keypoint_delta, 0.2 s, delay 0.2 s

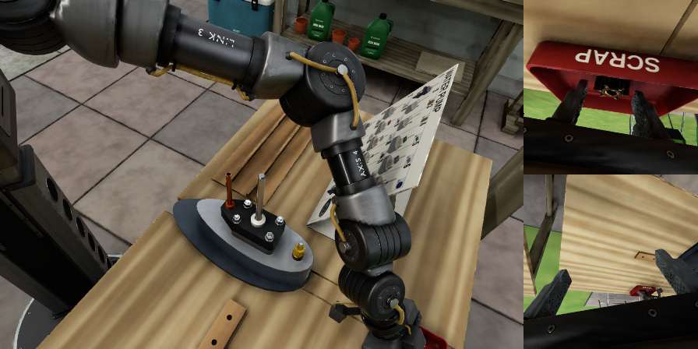R -395 407 -35, 43 90 2, -5 0 100, 110. L 291 642 101, 49 78 -38, 61 0 79, 58. Base. Camera 1468, 4 77 63, 100 -5 0

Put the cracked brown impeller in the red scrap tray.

R500500500500500495499500504 L494459502 B500500500
